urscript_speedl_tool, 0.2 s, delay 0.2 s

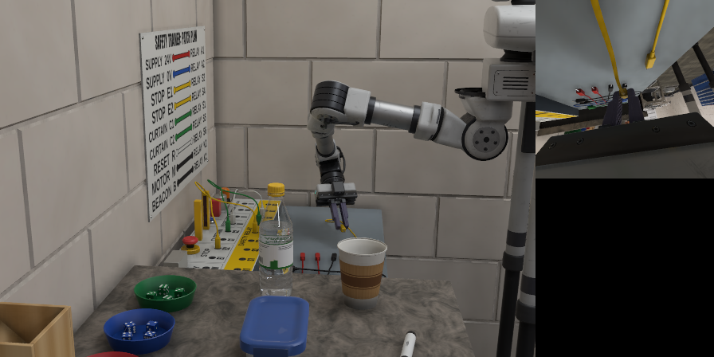R 202 578 1745, 12 68 -72, 99 0 17, 12. Base. Camera 641, 0 25 97, 100 0 0

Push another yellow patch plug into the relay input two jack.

speedl(in_tool([-0.082, -0.197, -0.054, -0.30, 1.03, -0.58]), a=5)
rq_move(255)
set_base([0.000, 0.000, 0.00])
